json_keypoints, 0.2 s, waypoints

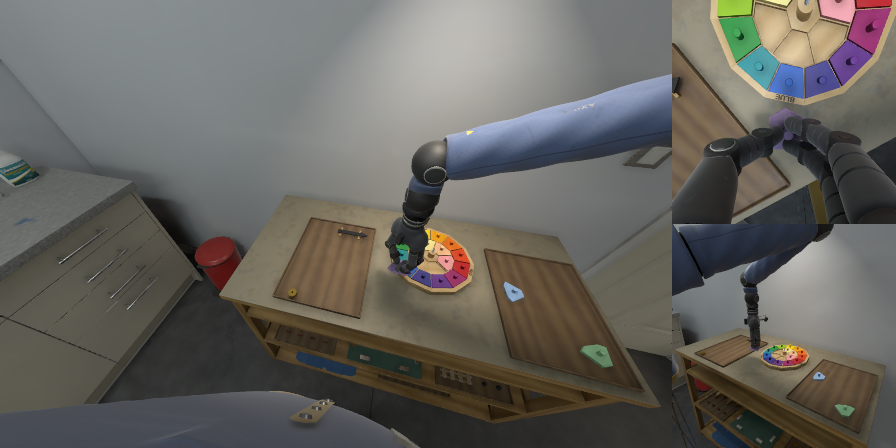R 606 -16 113, -1 0 -100, -53 -85 0, 0, tips 0 -11 176, 15 10 178, -15 9 178. Base. Camera 134 25 709, 66 25 -70, 35 -94 0
{"arm": {"points": [607.0, -16.0, 233.2, 611.6, -7.2, 113.2, 601.0, -24.2, 113.2], "thumb": [0.0, -11.3, 176.1], "index": [15.2, 9.7, 177.9], "middle": [-15.2, 8.9, 178.0]}, "base": [0.0, 0.0, 0.000]}

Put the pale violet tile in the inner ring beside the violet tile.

{"arm": {"points": [676.6, -117.7, 223.2, 679.6, -108.0, 103.2, 673.4, -127.0, 103.2], "thumb": [0.0, -7.7, 174.2], "index": [15.2, 6.9, 177.0], "middle": [-15.2, 6.7, 176.7]}, "base": [-0.3, -0.3, 0.000]}
